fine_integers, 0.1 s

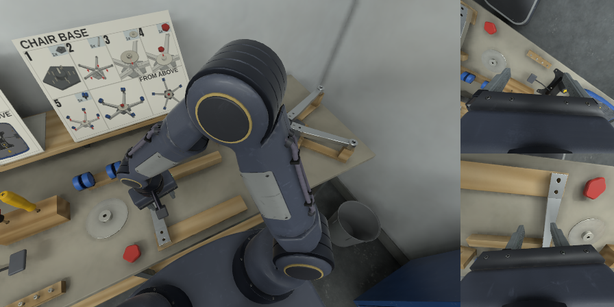R 347 52 900, 8 1 -100, -18 98 0, 54. L 227 425 1083, 0 0 -100, -48 88 0, 110. Base. Camera 36 -29 1508, 51 -25 -82, -43 -90 0
34680,5152,89983,-2815,30477,52,5389,22738,42480,108283,-7813,30388,-3,11000,0,0,0

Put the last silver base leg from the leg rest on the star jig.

34619,8760,88429,-550,30608,-58,5389,22757,42459,108295,-7811,30388,-16,11000,5,-4,-1
